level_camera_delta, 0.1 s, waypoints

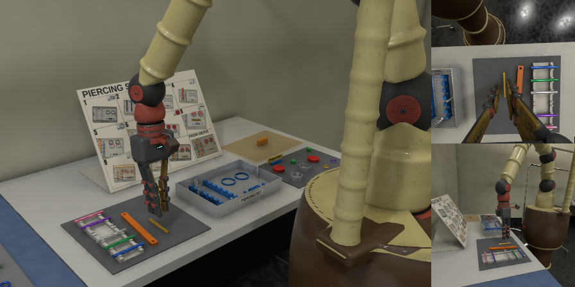R -124 544 954, 8 99 -8, -74 0 -67, 14. Base. Camera 605, 1 37 93, 100 -2 0

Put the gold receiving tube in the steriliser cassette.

R498506498499500500501 B501500500
